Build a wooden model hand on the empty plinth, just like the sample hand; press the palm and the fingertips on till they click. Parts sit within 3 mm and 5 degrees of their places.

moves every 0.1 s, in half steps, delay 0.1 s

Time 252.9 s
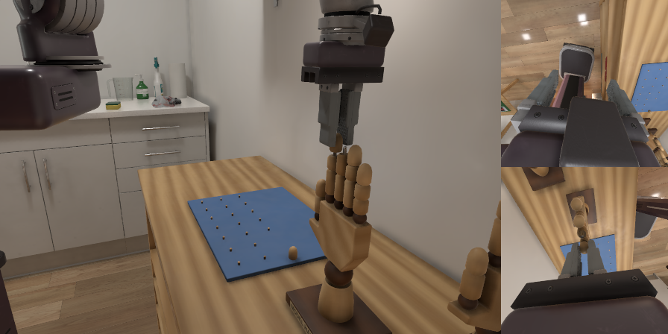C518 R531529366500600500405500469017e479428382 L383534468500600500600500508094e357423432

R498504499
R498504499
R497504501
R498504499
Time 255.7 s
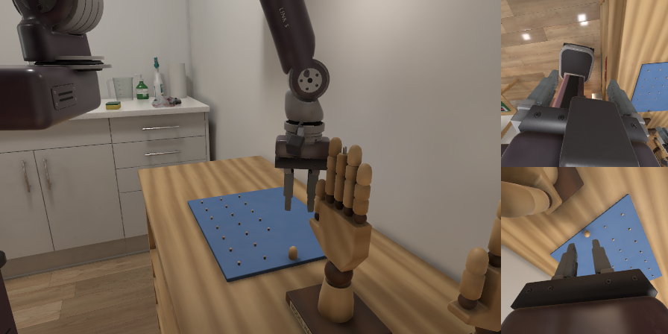C518 R524568394499600499401499511031e491449396 L383534468500600500600500508094e357423432

R492576518500516500500
R495554509
R496528502499502497500
hold
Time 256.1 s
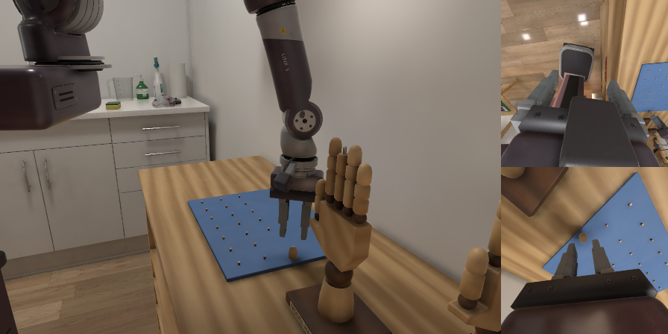C518 R523585399498600499403499523031e495463399 L383534468500600500600500508094e357423432

R498498499
hold
R499502497
R500516496
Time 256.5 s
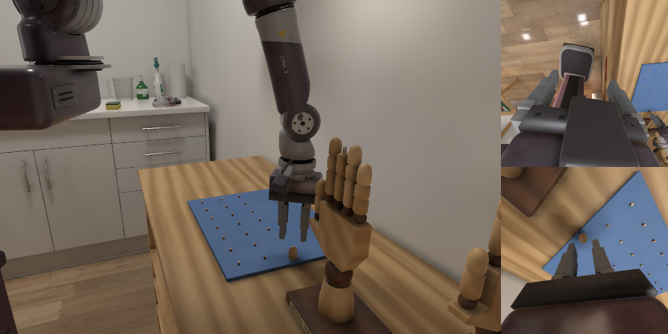C518 R523586399500600499403500523031e495464399 L383534468500600500600500508094e357423432

R500530493
R500536493
R499536497501500498500
R498522499
